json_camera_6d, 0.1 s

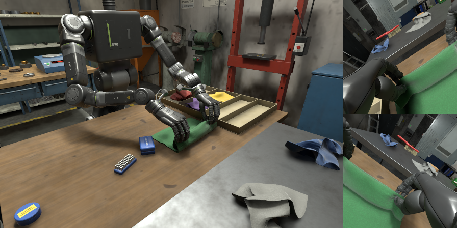R 46 90 803, 35 88 32, 75 -6 -66, 2, tips 18 43 122, 22 61 127, 3 59 126, -13 53 122, -28 54 110. L 173 35 923, 10 99 9, -58 -1 81, 4, tips 17 -39 123, 23 -58 126, 4 -58 126, -13 -53 122, -28 -53 110. Base. Camera 1272, -2 -91 -42
{"right": {"position": [0.046, 0.090, 0.803], "rotation": [0.564, -0.466, 0.682, 0.749, -0.059, -0.660], "gripper": 0.002, "thumb": [0.018, 0.043, 0.122], "index": [0.022, 0.061, 0.127], "middle": [0.003, 0.059, 0.126], "ring": [-0.013, 0.053, 0.122], "little": [-0.028, 0.054, 0.110]}, "left": {"position": [0.173, 0.035, 0.923], "rotation": [-0.805, 0.135, -0.578, -0.585, -0.013, 0.811], "gripper": 0.004, "thumb": [0.017, -0.039, 0.123], "index": [0.023, -0.058, 0.126], "middle": [0.004, -0.058, 0.126], "ring": [-0.013, -0.053, 0.122], "little": [-0.028, -0.053, 0.110]}, "base": [0.000, 0.000, 0.000]}

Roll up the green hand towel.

{"right": {"position": [0.037, 0.087, 0.812], "rotation": [0.553, -0.463, 0.692, 0.718, -0.157, -0.679], "gripper": 0.000, "thumb": [0.019, 0.065, 0.111], "index": [0.020, 0.040, 0.118], "middle": [0.004, 0.048, 0.121], "ring": [-0.013, 0.052, 0.122], "little": [-0.028, 0.053, 0.110]}, "left": {"position": [0.164, 0.032, 0.931], "rotation": [-0.813, 0.135, -0.566, -0.558, 0.093, 0.824], "gripper": 0.000, "thumb": [0.019, -0.067, 0.110], "index": [0.020, -0.040, 0.118], "middle": [0.004, -0.049, 0.122], "ring": [-0.012, -0.051, 0.121], "little": [-0.028, -0.053, 0.110]}, "base": [0.000, 0.000, 0.000]}
